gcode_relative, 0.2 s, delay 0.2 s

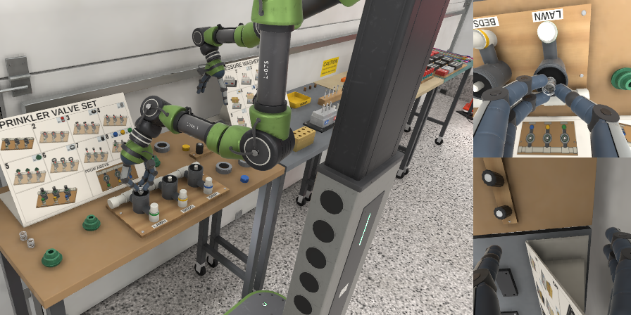R 643 -224 171, 0 0 -100, 100 0 0, 126, tips 0 -75 146, 12 74 147, -12 74 147. L 384 325 99, 0 -5 -100, 18 98 -5, 6, tips 0 11 145, 12 -14 146, -12 -9 146. Camera -433 893 792, 55 -67 -50, -73 -67 11

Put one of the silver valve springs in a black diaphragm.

T2 G91 G1 X0.0 Y0.0 Z0.0 A0.0 B0.0 C0.0 S0.0
